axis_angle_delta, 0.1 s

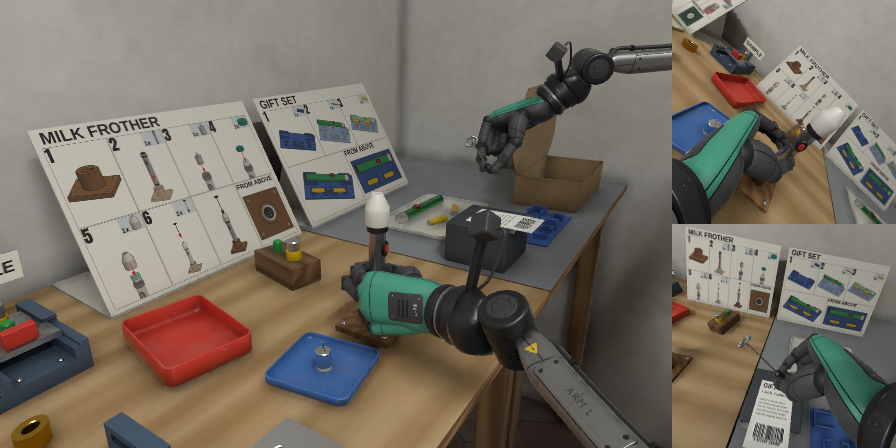R 501 -292 168, 8 47 -88, 99 -14 2, 0, tips 16 38 124, 16 59 125, 7 45 62, -10 43 56, -22 42 51. L 527 35 90, 63 -75 -17, -77 -64 0, 16, tips 15 -32 124, 19 -63 125, 7 -63 125, -10 -43 56, -22 -42 51. Base. Camera 196 570 383, 56 -75 -34, -81 -59 -2

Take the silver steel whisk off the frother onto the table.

right position: -0.5 0.7 -2.1; rotation: -0.91 0.11 0.39 5.7; thumb: 0.3 2.6 -1.2; index: 0.5 -2.7 -1.3; ring: 0.0 0.0 0.0; little: 0.0 0.0 0.0
left position: 0.0 0.0 0.0; rotation: -0.86 0.51 -0.05 0.1; gripper: 0.1; thumb: 0.5 -3.7 -1.9; index: 0.1 2.3 -0.9; middle: -0.2 1.9 -1.0; ring: 0.0 0.0 0.0; little: 0.0 0.0 0.0
base: 0.0 0.0 0.0
